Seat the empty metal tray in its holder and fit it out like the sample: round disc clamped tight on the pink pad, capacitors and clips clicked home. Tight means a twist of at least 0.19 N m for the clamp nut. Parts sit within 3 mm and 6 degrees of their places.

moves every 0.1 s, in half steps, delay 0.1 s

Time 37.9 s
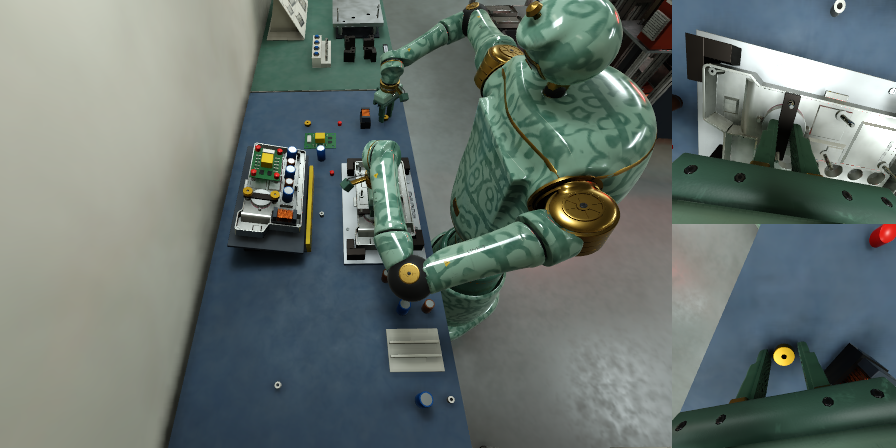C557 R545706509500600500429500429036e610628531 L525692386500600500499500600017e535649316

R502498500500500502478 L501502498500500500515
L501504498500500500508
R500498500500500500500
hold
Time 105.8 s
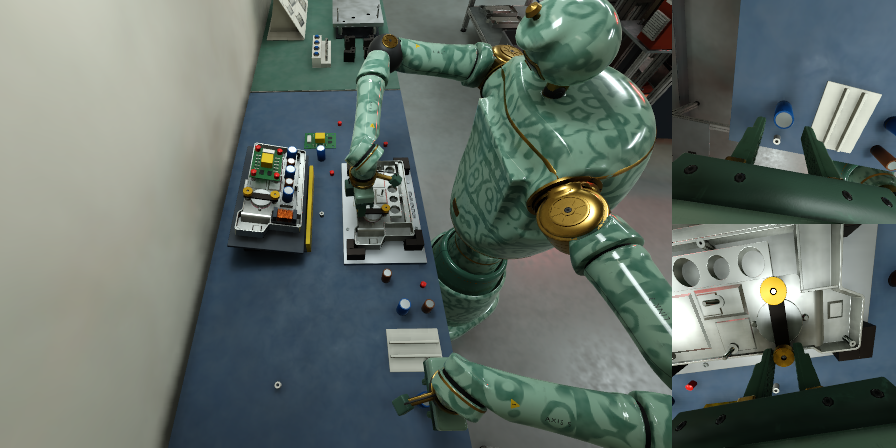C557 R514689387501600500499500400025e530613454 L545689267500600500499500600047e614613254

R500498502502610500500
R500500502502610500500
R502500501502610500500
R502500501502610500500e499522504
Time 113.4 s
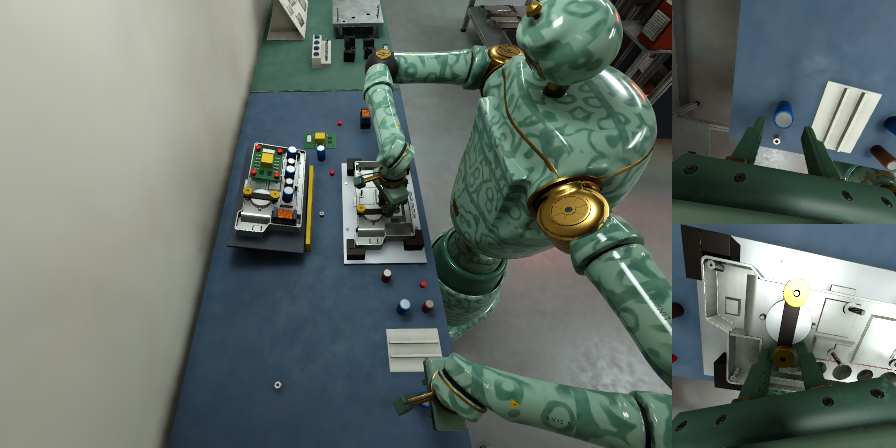C557 R532689387500600500451500587033e529624458 L545689267500600500499500600047e614613254

R500498500498394500500
R500498500498396500500
R500498500500396500500
R500500502500396500500
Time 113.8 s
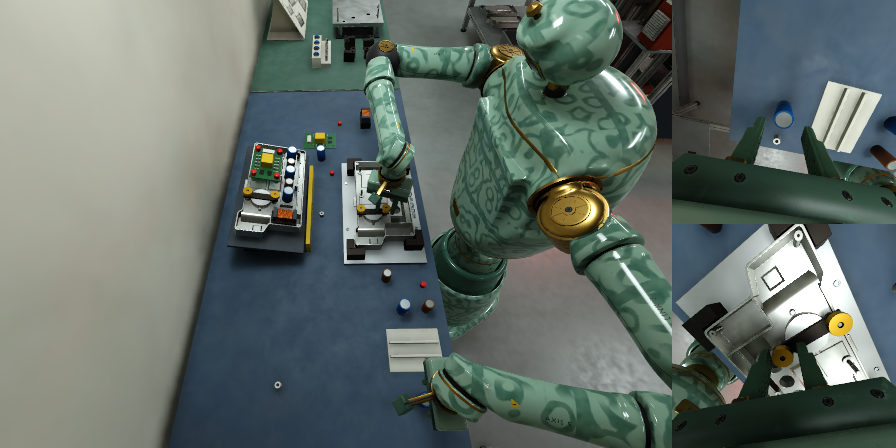C557 R532689387500600500403500525033e529618457 L545689267500600500499500600047e614613254

R502500501498396500500
R502498501498396500500
R500498500500394500500
R500498500500394500500
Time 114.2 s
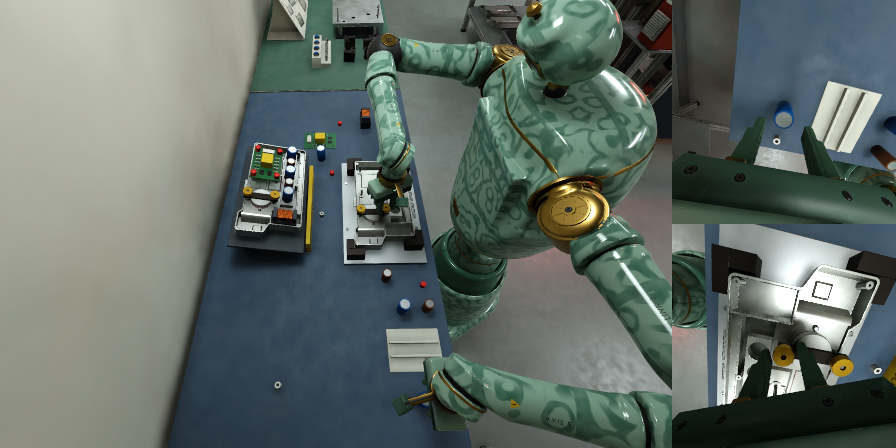C557 R532689387500600500414500448033e530613456 L545689267500600500499500600047e614613254

R500500500498396500500
R500500500498396499500
R500498502500396500500
R500498502500396500500
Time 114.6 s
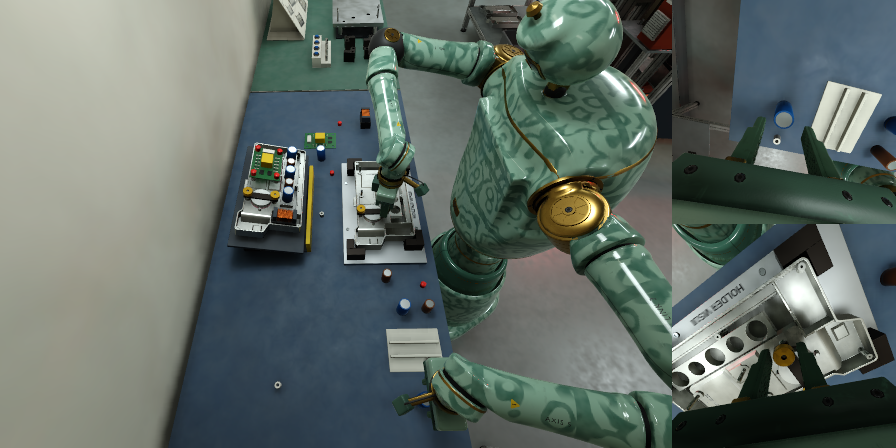C557 R532689387501600500478500402033e530609454 L545689267500600500499500600047e614613254

R502498500498396500500
R500500500498402500483
R500500500500440500500
R500500502500480500500
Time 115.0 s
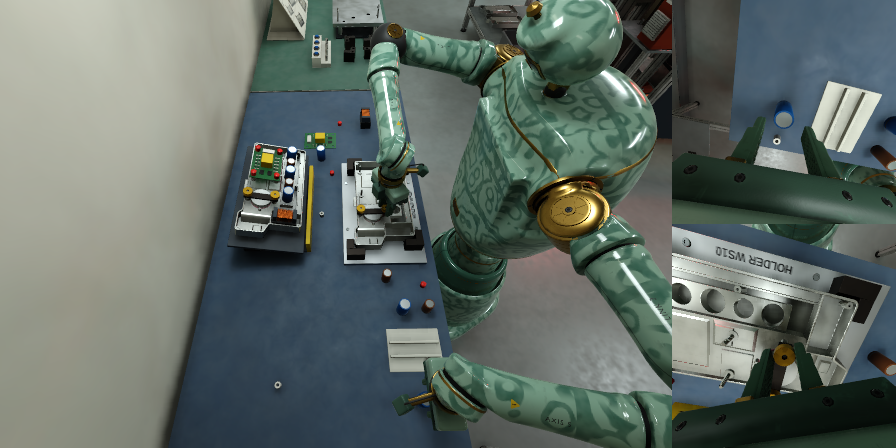C557 R532689387500600500553499415025e531606453 L545689267500600500499500600047e614613254

hold
R500500502500502500500
R500500502500516500500
R500500502500530500500
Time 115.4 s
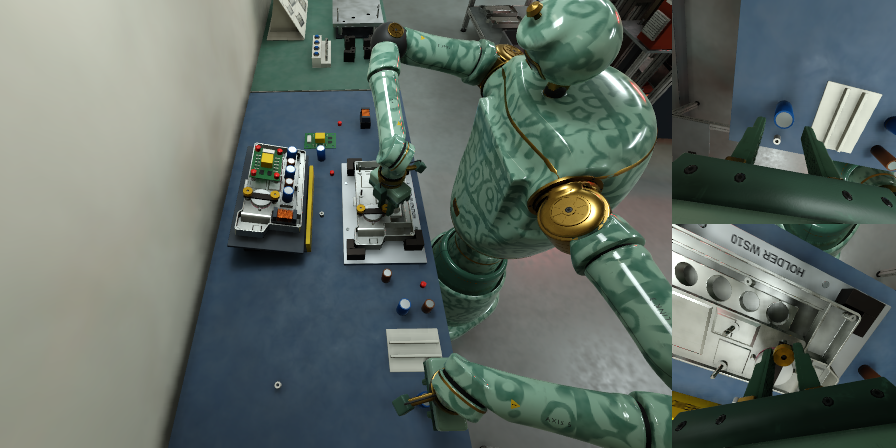C557 R532689387500600500560499420024e531606453 L545689267500600500499500600047e614613254

R500500502502536500500
R500500502502536500500
R500500502500536500500
R500500502500540500500
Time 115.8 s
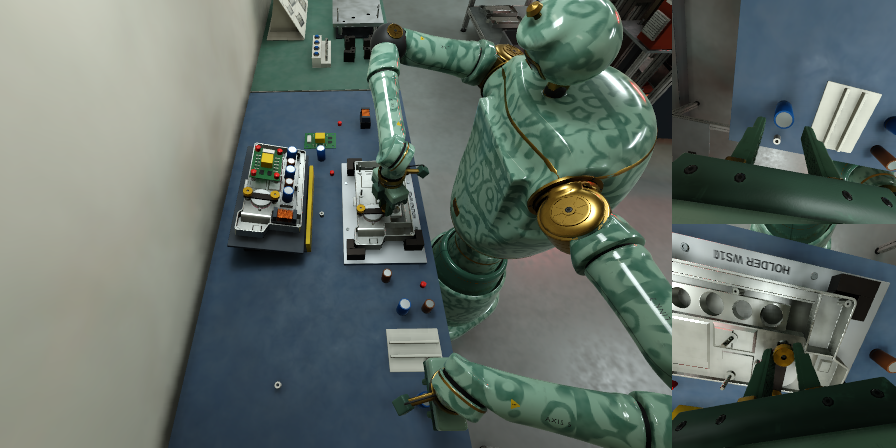C557 R532689387501600500539500408024e531606453 L545689267500600500499500600047e614613254

R500500502502564500500
R500500502502592500500
R500500502502604500500e496524507
R500500500502606500500
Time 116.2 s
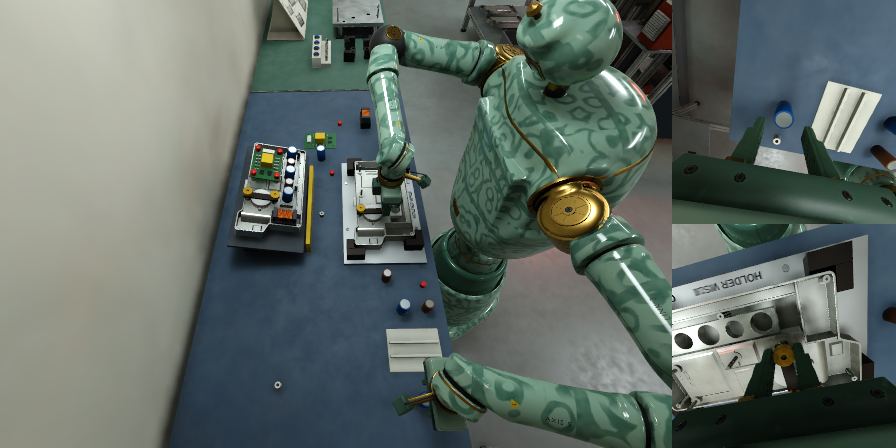C557 R532689387500600500491500400024e531608454 L545689267500600500499500600047e614613254

R500500500502606500500
R500500500502606500500
R500500500502606500500
R500500500502606500500
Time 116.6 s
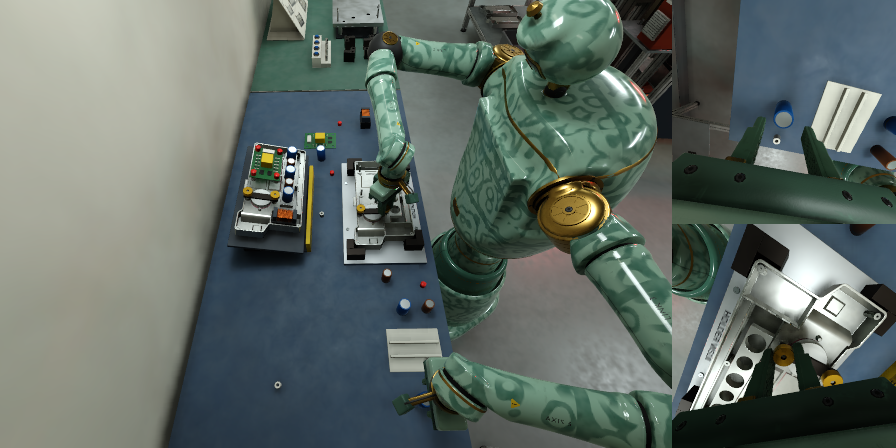C557 R532689387500600500421500438024e530613456 L545689267500600500499500600047e614613254

R500500500502606500500
R502500500502606500500
R502500500501606498500
R500500500500604498500
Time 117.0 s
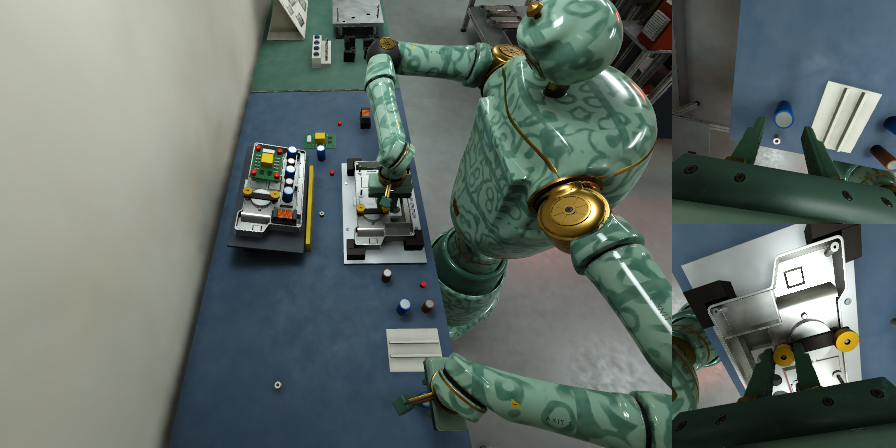C557 R532689387500600500401500515024e529617457 L545689267500600500499500600047e614613254

R500500500500604500500
R500500500502606500500
R500500500502606500500
R500500500502602500500e501534504
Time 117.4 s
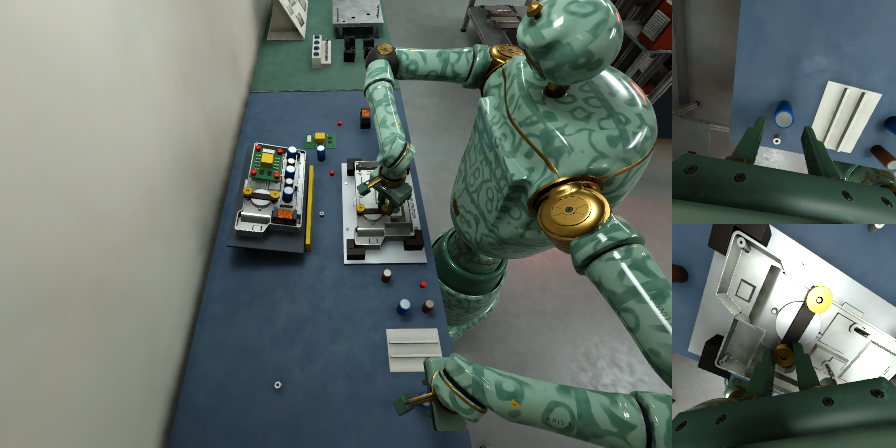C557 R532689387500600500442500581024e529622458 L545689267500600500499500600047e614613254

R500500500500584500500
R500500500500566500500
R500500500500556500500
R500500500500554500500
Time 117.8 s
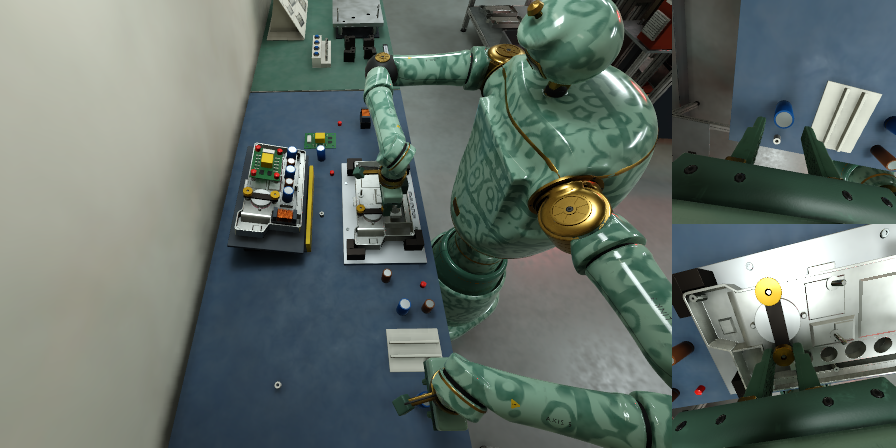C557 R532689387500600500503500600024e529628458 L545689267500600500499500600047e614613254

R500500500500554500500
R500500500502552500500
R500500500502552500500
R500500500500554500500
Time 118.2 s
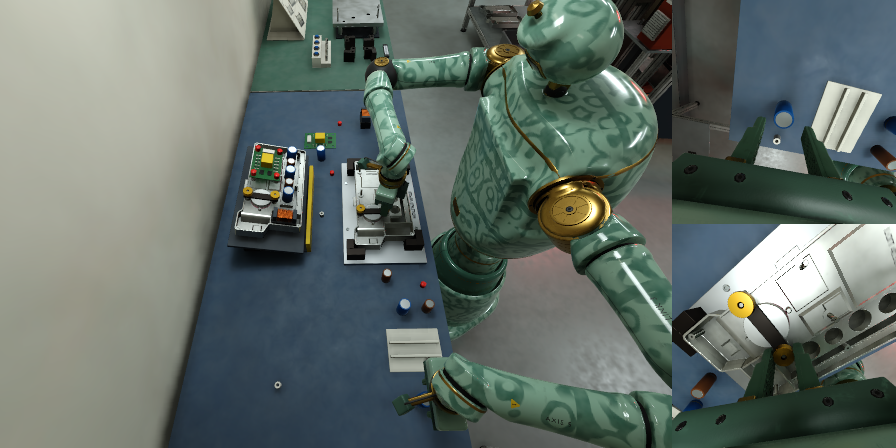C557 R532689387500600500543500590024e530631459 L545689267500600500499500600047e614613254

R500500500500554500500
R500500500500554500500
R502500500500552498500
R502500500501552498500
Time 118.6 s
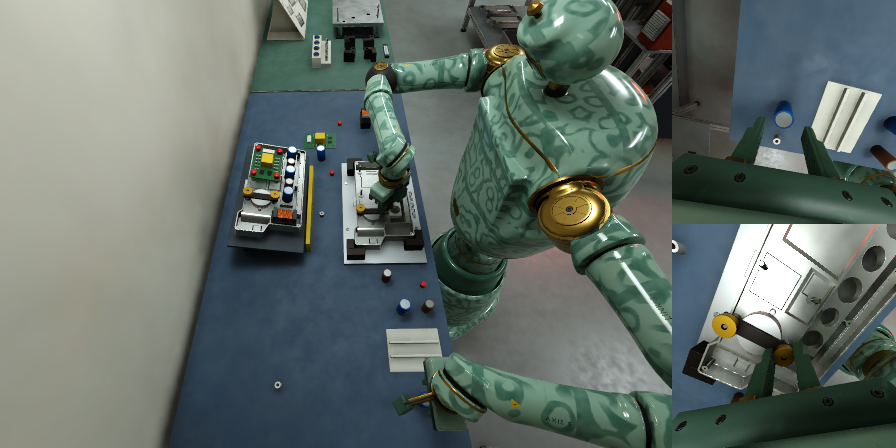C557 R532689387500600500572500569024e530634459 L545689267500600500499500600047e614613254

R500500500502554500500
R500500500502554500490
R502500501502554500500
R502500501502554500500
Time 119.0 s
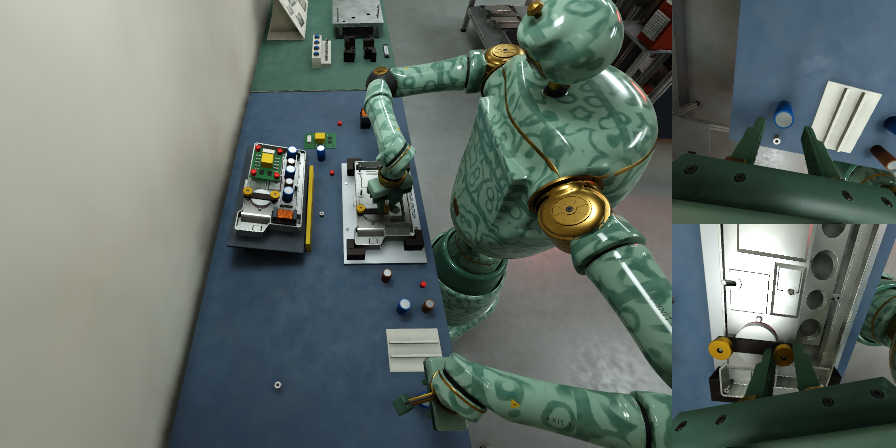C557 R532689387500600500595500530023e531638459 L545689267500600500499500600047e614613254

R502500500502554500500
R502500500500550498500
R502500500500530498500
hold
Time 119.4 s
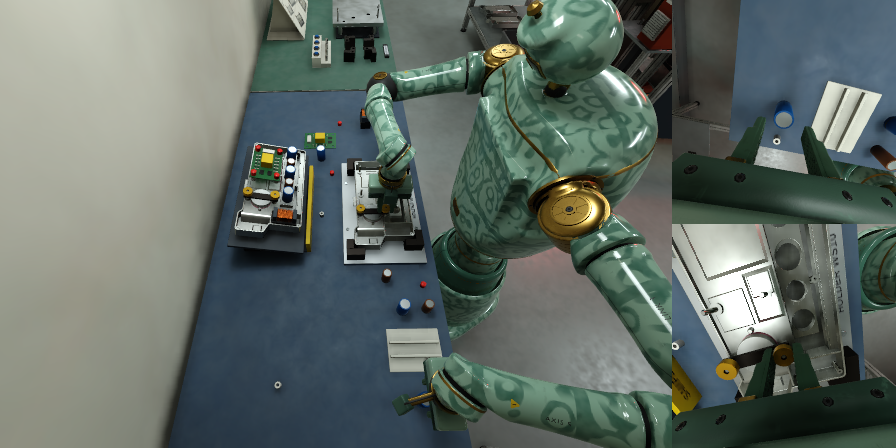C557 R532689387500600500600500495023e531641458 L545689267500600500499500600047e614613254

hold
R502500501500502500515
R502500501500502500510
hold
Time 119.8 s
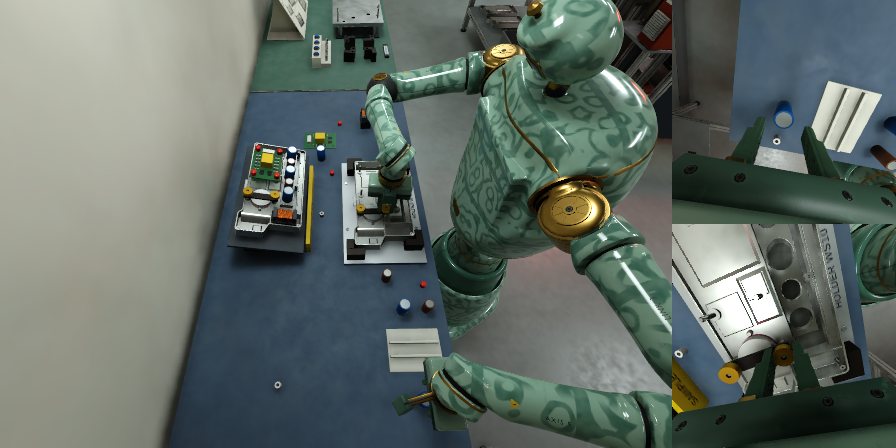C557 R532689387500600500599500486032e531642458 L545689267500600500499500600047e614613254

hold
hold
hold
R500500500500456500500
R500500500500410500500
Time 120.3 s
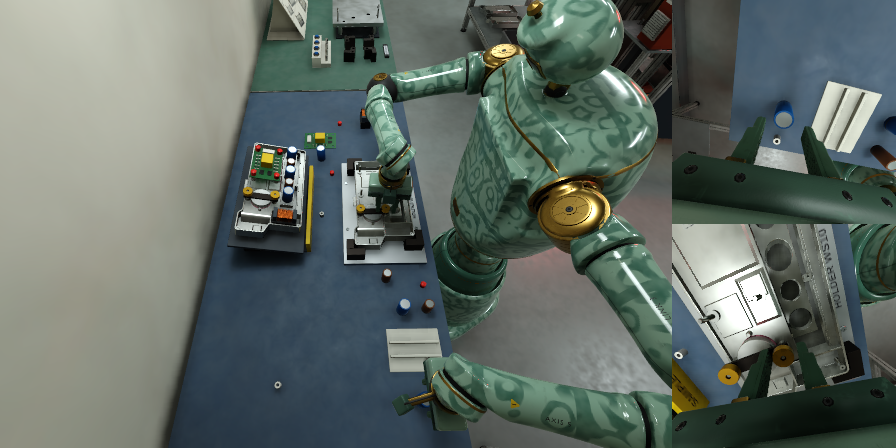C557 R532689387500600500600500490033e531642458 L545689267500600500499500600047e614613254

R500498500498396500500
R500498500498396499500
R500498502500394500500
R500498502498394500500
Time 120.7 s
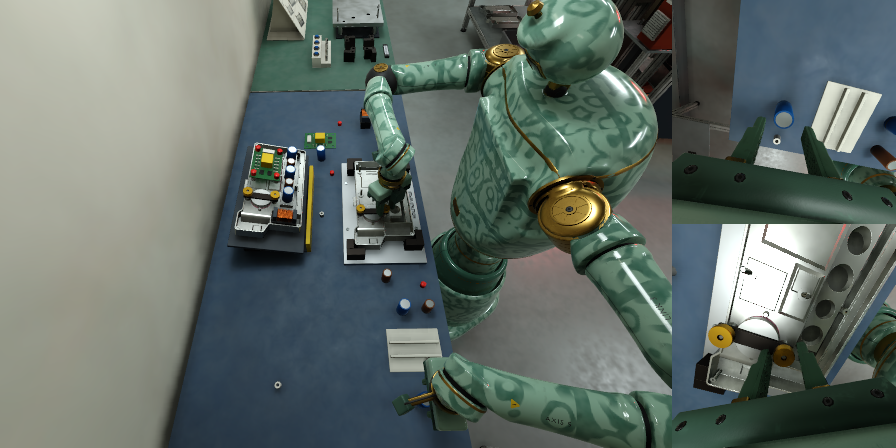C557 R532689387501600500583500556033e530635459 L545689267500600500499500600047e614613254

R502498500498396500500
R500500500498404500483
R500500500500440500500
R500498502500478500500
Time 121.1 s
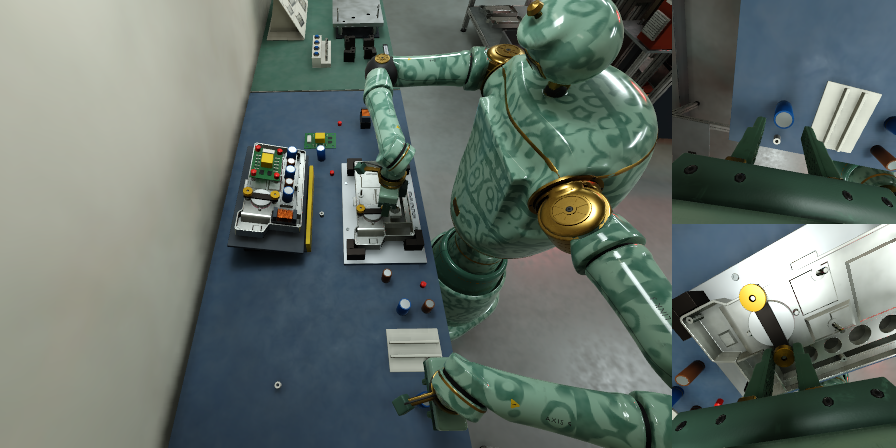C557 R532689387500600500515500599024e529628458 L545689267500600500499500600047e614613254

hold
R500498500500504500500
R500498500500524500490
R500498500500544500500
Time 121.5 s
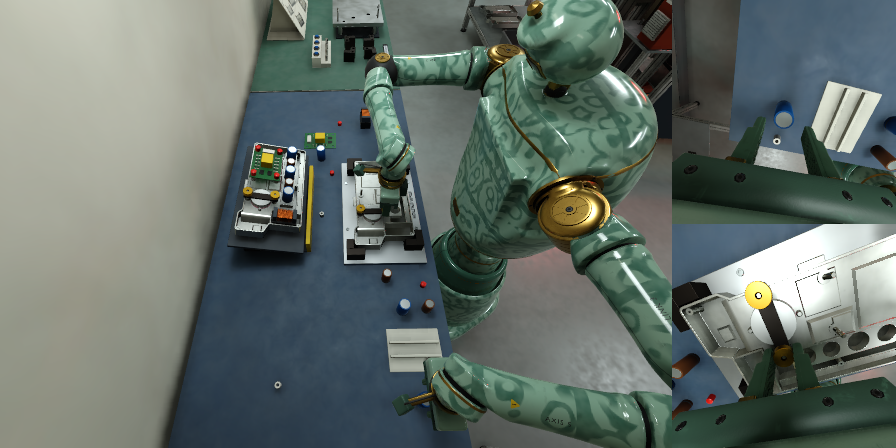C557 R532689387500600500513500599023e529627458 L545689267500600500499500600047e614613254

R500498500500554500500e501522504
R500498500500556500500
R500498500500556500500
R500498500502556500500
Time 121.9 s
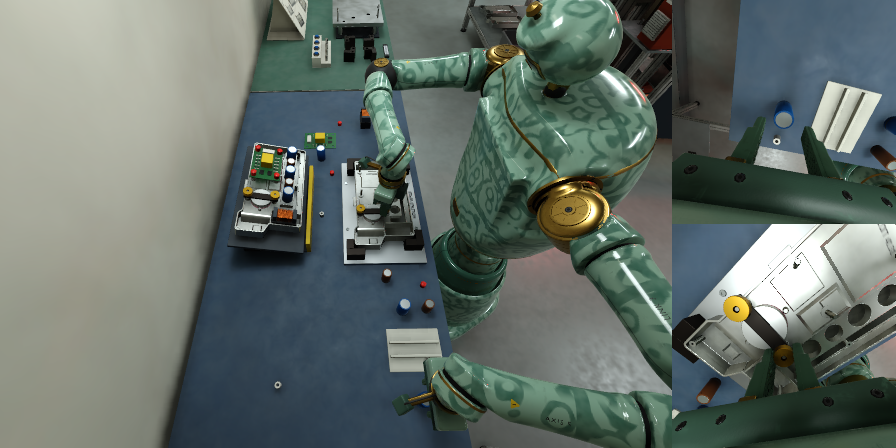C557 R532689387500600500550500587023e530631459 L545689267500600500499500600047e614613254

R502498500502556500500
R502498500500558500500
R500498500500558500500
R500498502502558500500
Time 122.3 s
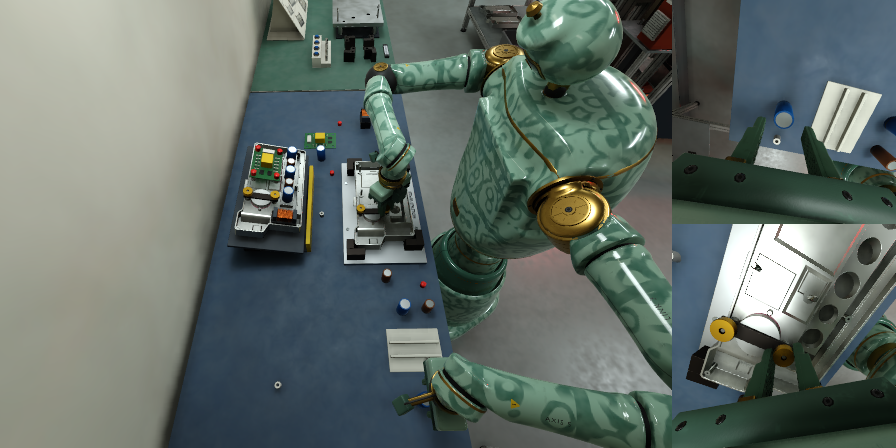C557 R532689387500600500580500560025e530634459 L545689267500600500499500600047e614613254

R502498500502556500500
R502500500500556500500
R500500500500556500500
R500500502502554500500
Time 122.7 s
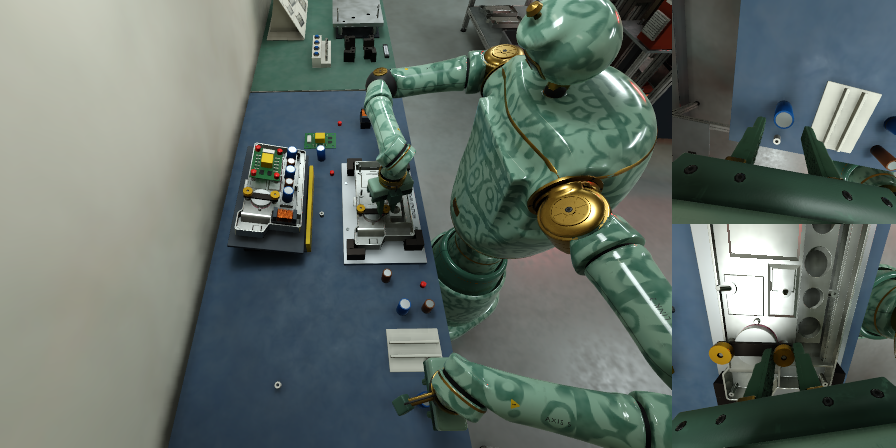C557 R532689387500600500598500522025e531638459 L545689267500600500499500600047e614613254

R502500500502554500500
R502500500500550500500
R502500500500534498500
hold
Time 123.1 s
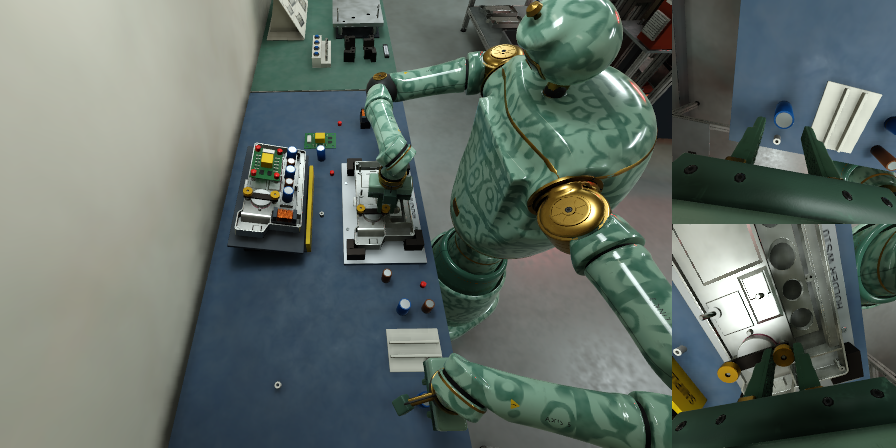C557 R532689387500600500599500489024e531641458 L545689267500600500499500600047e614613254

hold
hold
R502500501500502500514
R502500501500502500509
hold
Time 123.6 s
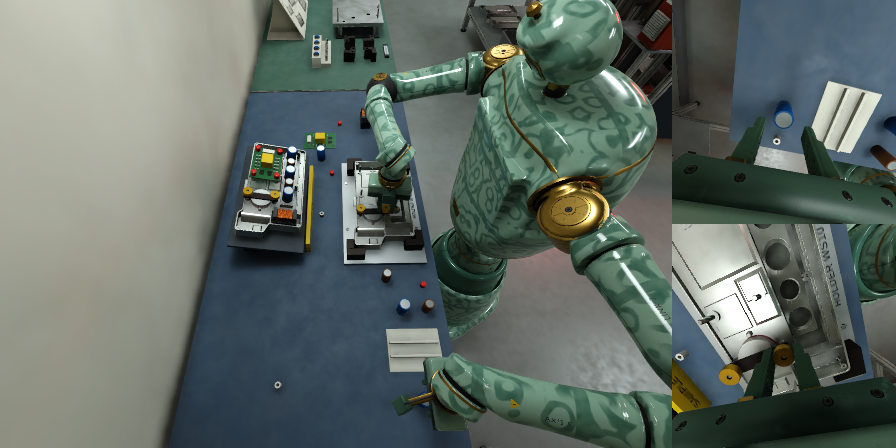C557 R532689387500600500599500483036e531642458 L545689267500600500499500600047e614613254

hold
hold
R500498500
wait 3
L500524500
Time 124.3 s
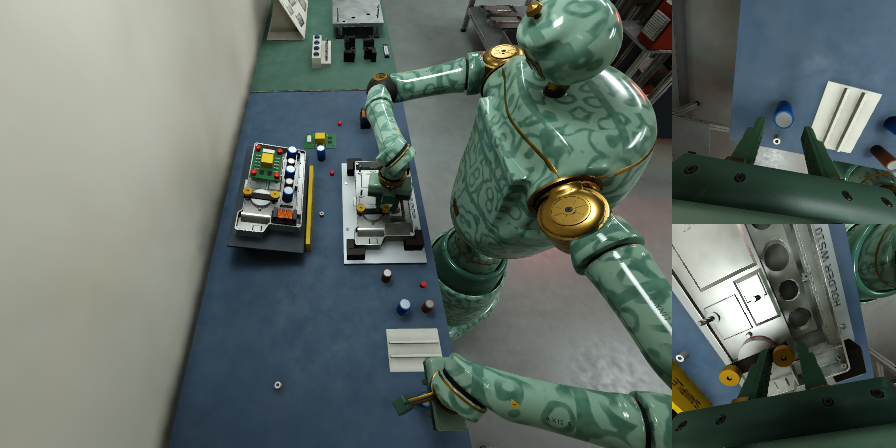C557 R532689387500600500598500483033e531642458 L545689267500600500499500600047e614613254

L500548500
L500554500
L500544500500500500493
L502526501
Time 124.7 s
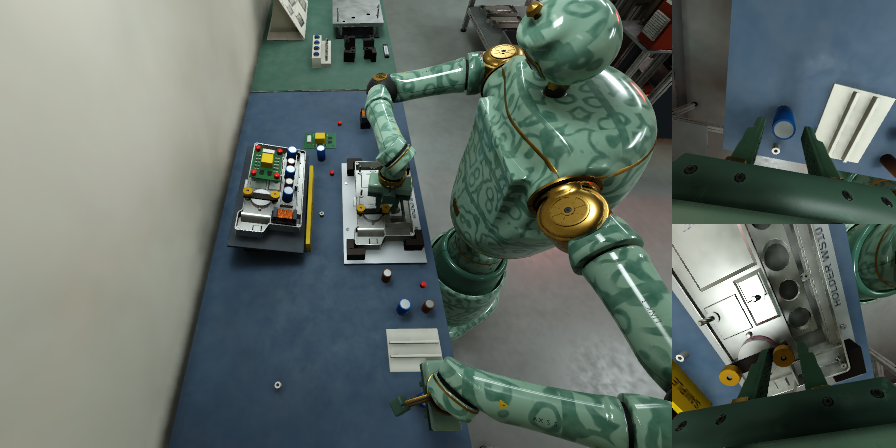C557 R532689387500600500598500483033e531642458 L545697267501600500499500600047e611616254

L502512501
hold
hold
L500498500498500500478
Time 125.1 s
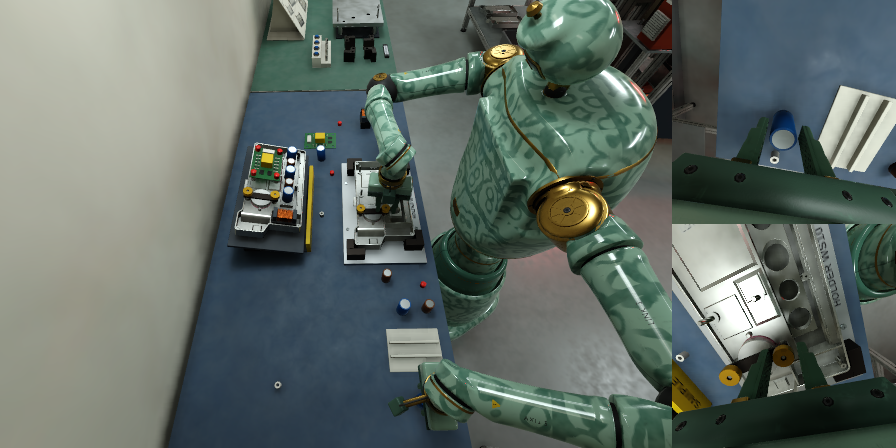C557 R532689387500600500598500483033e531642458 L545701267501600501499499600040e610617254

hold
hold
hold
R500496500 L500496500
R499478502 L502476500
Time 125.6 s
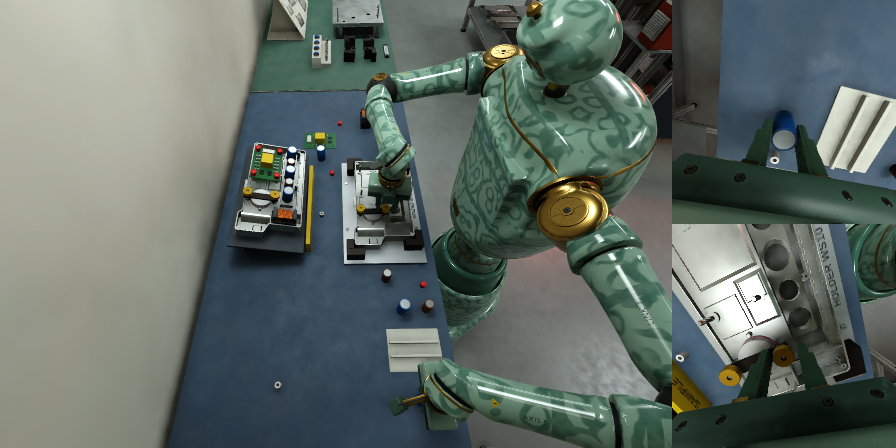C557 R532689387500600500598500483033e531642458 L545701267500600500499500600028e610617254

R494456510 L502452500
R479448532 L500428502
R462454556500496500503 L501410504502500500500
R450474574500494500500 L499404521
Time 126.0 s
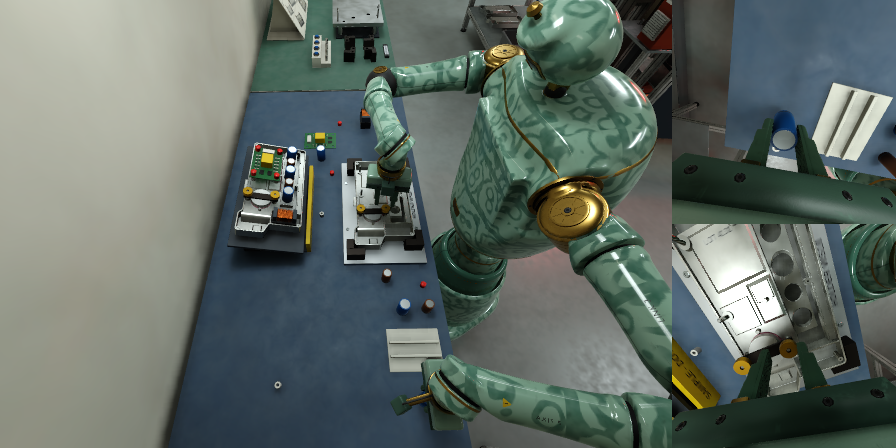C557 R530681390500600500598500483033e531637461 L545692267500600500499500600028e613614254

R445492581500494500500 L498414544
R444500583500494500500 L497446573
R443500586502494500503 L496478594
R443500586502494500500 L490494603
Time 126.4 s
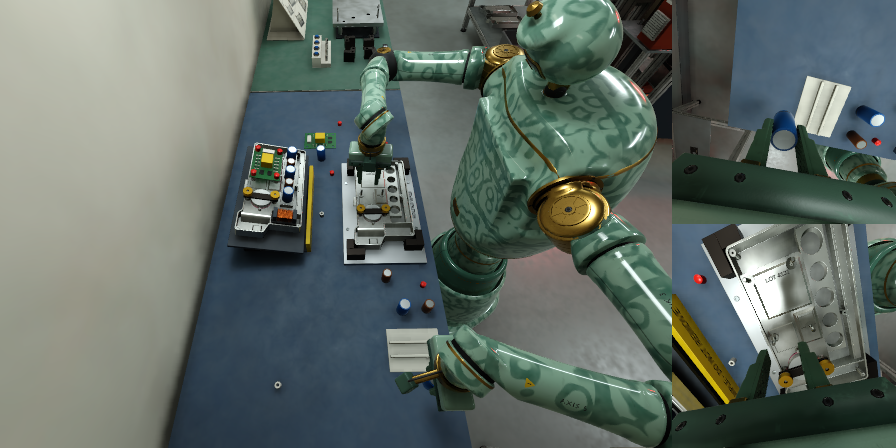C557 R520678405500600499599500487036e533632477 L545675273500600500499500600028e614611255

R442498584500496502500 L485498607
R442500584500496502500 L480500606
R442500584500494500504 L476500605e395594515
R443500586500494500500 L475500603
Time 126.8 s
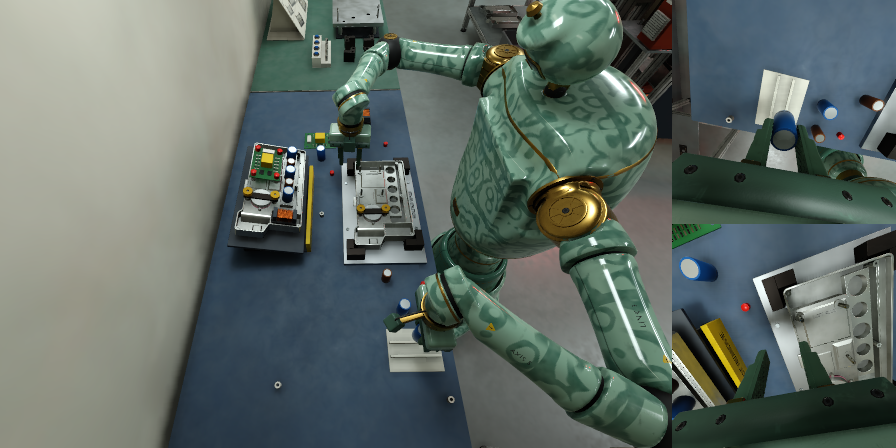C557 R506678426500600500600500491039e538630489 L542674298500600500500500600028e599625254

R443500586500494502500 L478498604
R443500586502496501500 L482498605
R444502582502496501503 L486498604
R450520574500496502500 L494500604
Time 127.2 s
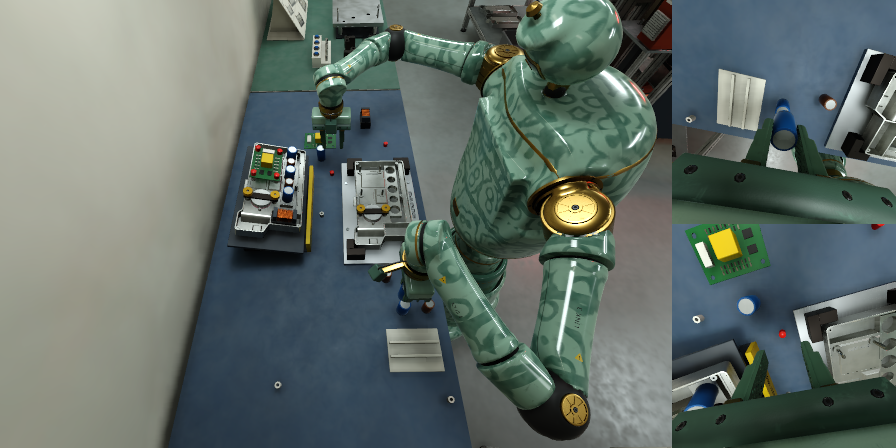C557 R493678444501600500600499496043e542627496 L537674321500600500500500600028e574638262

R459540561500496502500 L503500604
R476550539 L511498604
R493546514 L517498605
R500528502 L521500604e428500585
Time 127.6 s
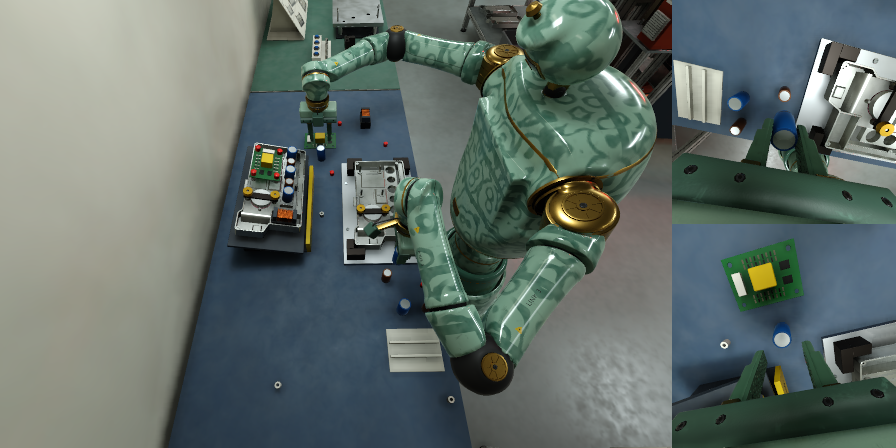C557 R484685458501600500600499499046e544630498 L537674344500600499500501600028e553639277

L523500604e436502592
L521498604e443498596
L517498605
L511502604
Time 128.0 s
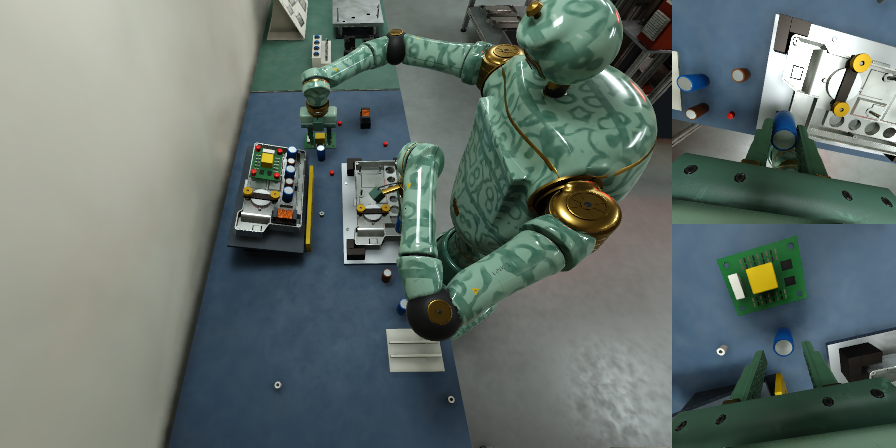C557 R484689458500600500600500499046e544631498 L541674367500600499500501600028e538638298

L504508602
L502534584e489538581
L500558562e503566557
L502564533e513568528
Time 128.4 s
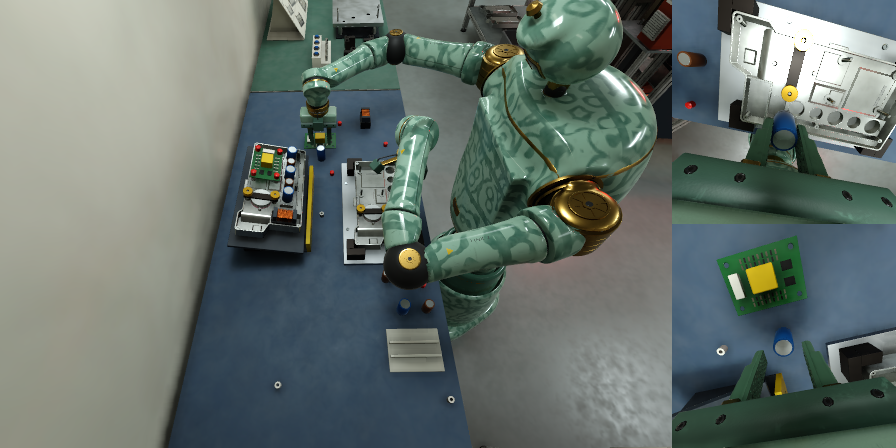C557 R484689458500600500600500499046e544631498 L542675386500600499500501600028e532639319

L500554510e517554504
L500530500e513532495
R501498498500498500500 L501510498
hold
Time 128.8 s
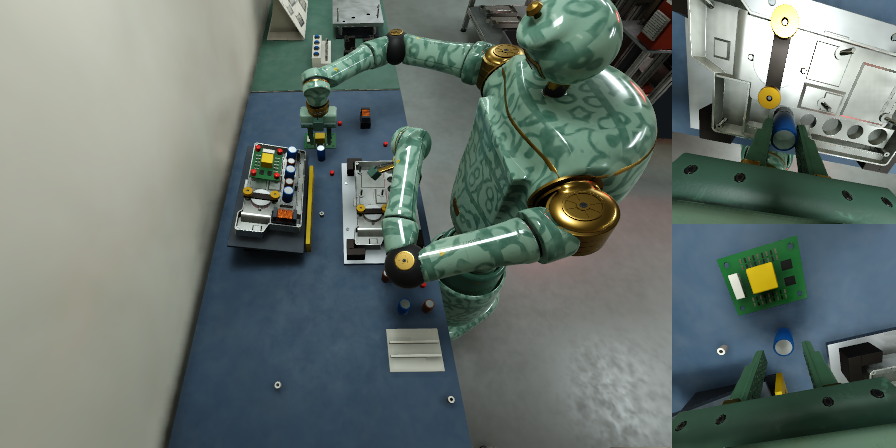C557 R484689458500600500600500499046e544631498 L542688392500600500500500600028e534650323

R500500500
hold
L500502500
L498504500
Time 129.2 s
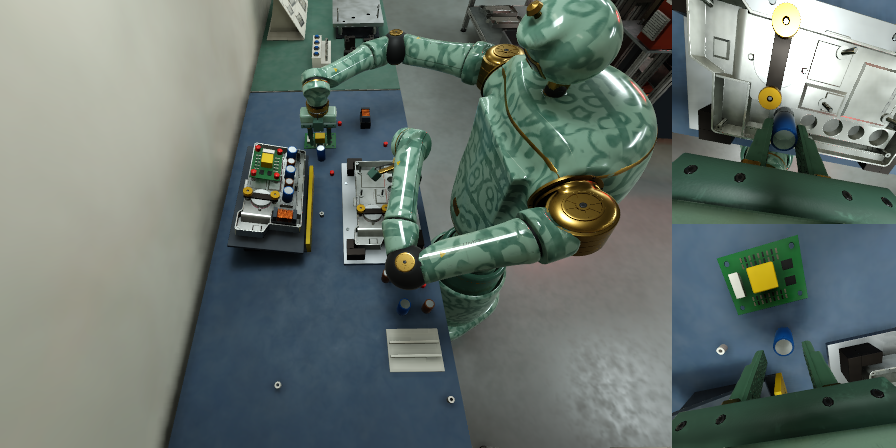C557 R484689458500600500600500499046e544631498 L542688392500600500500500600028e534651322

L500508500
L500510500
L502510500
L502510500
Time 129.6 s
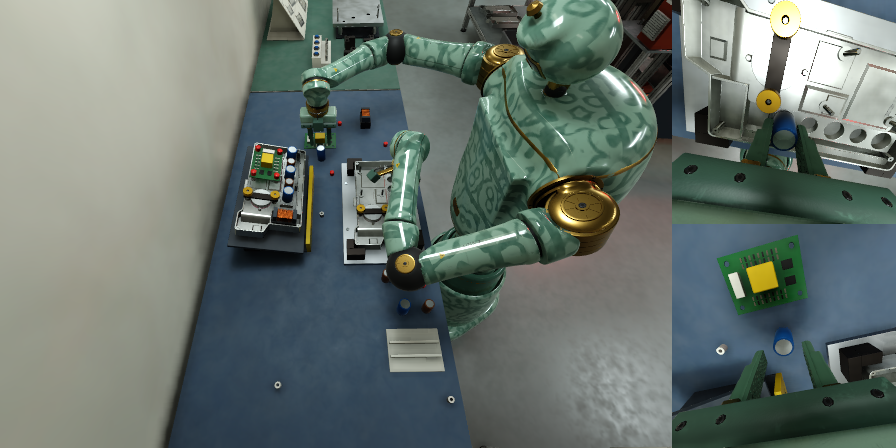C557 R484689458500600500600500499046e544631498 L542690392500600500500500600028e535652322

L502510500
L500510500
L500512500
L500512500
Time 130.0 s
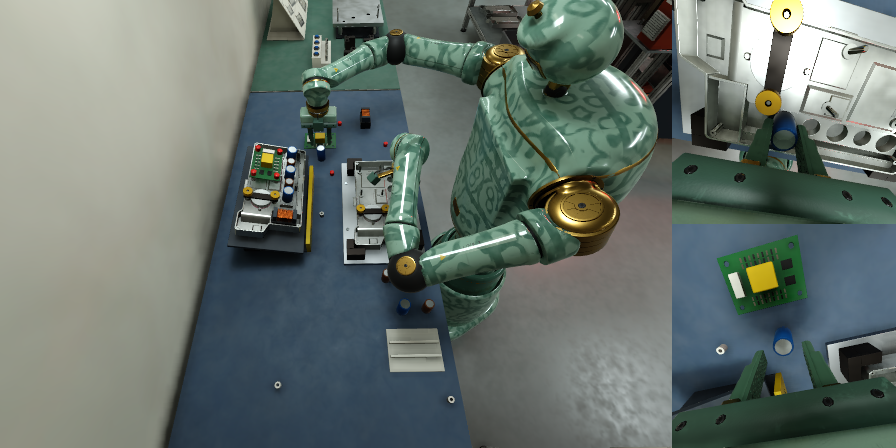C557 R484689458500600500600500499046e544631498 L542692392500600500500500600028e536654322

L500512500
L500516500
L500516500
hold
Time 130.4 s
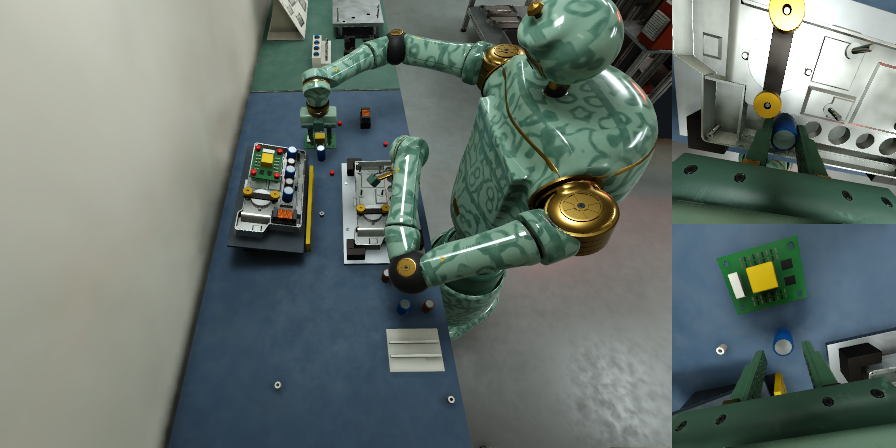C557 R484689458500600500600500499046e544631498 L542694392500600500499500600028e537656322

hold
L500506500
L500502500
L500500500
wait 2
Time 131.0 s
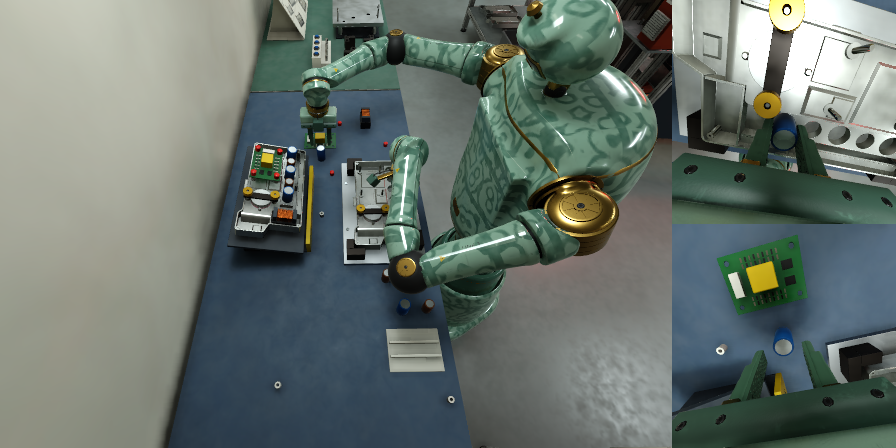C557 R484689458500600500600500499046e544632498 L542694392500600500499500600028e536656322

R500520500
R500542498
R501546498
R501538498500500500494
R500524498
